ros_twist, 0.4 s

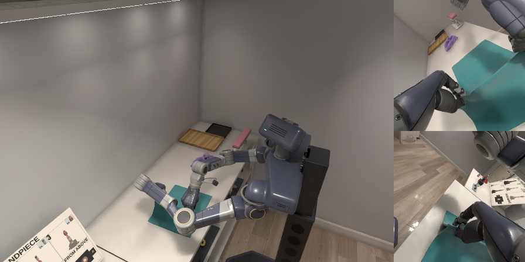R 396 170 98, 0 0 -100, 0 100 0, 1, tips 14 37 125, 25 52 126, 6 54 126, -10 43 56, -22 42 51. L 595 172 95, 0 0 -100, 1 100 0, 0, tips 15 -35 125, 25 -49 125, 6 -52 126, -10 -43 56, -22 -42 51. Base. Camera -35 1060 1179, 37 -78 -51, -90 -44 2

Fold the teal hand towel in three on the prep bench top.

right_twist: {linear: {x: 0.004, y: -0.086, z: 0.059}, angular: {x: 0.09, y: 0.00, z: 0.00}}
right_gripper: {position: 0.000}
right_thumb: {thumb_x: 0.000, thumb_y: 0.000, thumb_z: 0.000}
right_index: {index_x: 0.000, index_y: 0.000, index_z: 0.000}
right_middle: {middle_x: 0.000, middle_y: 0.000, middle_z: 0.000}
right_ring: {ring_x: 0.000, ring_y: 0.000, ring_z: 0.000}
right_little: {little_x: 0.000, little_y: 0.000, little_z: 0.000}
left_twist: {linear: {x: -0.001, y: -0.088, z: 0.058}, angular: {x: 0.04, y: -0.01, z: 0.00}}
left_gripper: {position: 0.000}
left_thumb: {thumb_x: 0.000, thumb_y: 0.000, thumb_z: 0.000}
left_index: {index_x: 0.000, index_y: 0.000, index_z: 0.000}
left_middle: {middle_x: 0.000, middle_y: 0.000, middle_z: 0.000}
left_ring: {ring_x: 0.000, ring_y: 0.000, ring_z: 0.000}
left_little: {little_x: 0.000, little_y: 0.000, little_z: 0.000}
cmd_vel: {linear: {x: 0.000, y: 0.000}, angular: {z: 0.000}}
